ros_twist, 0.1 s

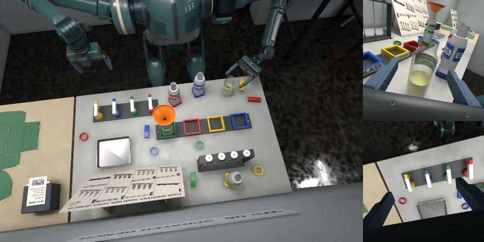R 287 -346 287, 0 0 -100, 0 100 0, 110. L 312 265 105, 52 -84 -13, -85 -52 -1, 86. Base. Camera 826 -50 1021, -34 3 -94, 13 99 -1

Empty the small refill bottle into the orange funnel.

right_twist: {linear: {x: 0.000, y: 0.000, z: 0.000}, angular: {x: 0.00, y: 0.00, z: 0.00}}
right_gripper: {position: 0.110}
left_twist: {linear: {x: 0.025, y: -0.058, z: -0.065}, angular: {x: -0.02, y: 0.07, z: 0.06}}
left_gripper: {position: 0.081}
cmd_vel: {linear: {x: 0.000, y: 0.000}, angular: {z: 0.00}}
